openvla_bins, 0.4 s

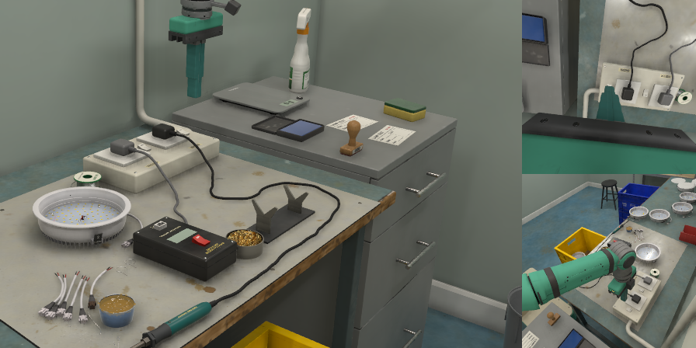R -145 -179 1769, -6 92 38, -55 29 -78, 0. Camera 663, 6 -92 -38

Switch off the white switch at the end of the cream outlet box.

155 101 110 128 128 128 146
